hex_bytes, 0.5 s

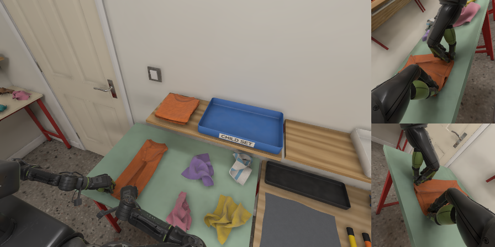R -290 905 428, -5 99 16, -30 -17 94, 0, tips 15 38 126, 22 53 126, 4 53 127, -13 47 121, -27 49 110. L -393 904 471, 13 99 8, -88 15 -45, 0, tips 14 -43 125, 21 -50 126, 4 -48 125, -13 -47 122, -28 -49 110. Base. Camera 923, 0 67 75, 100 0 0

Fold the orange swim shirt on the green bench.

7D482D7A9800800800FFF8088637D47F57CE7E48037E17EE8008008008008008007DF7C77B18047FE7F2FFF8107797C47F88517E28008387F3800800800800800800800800800
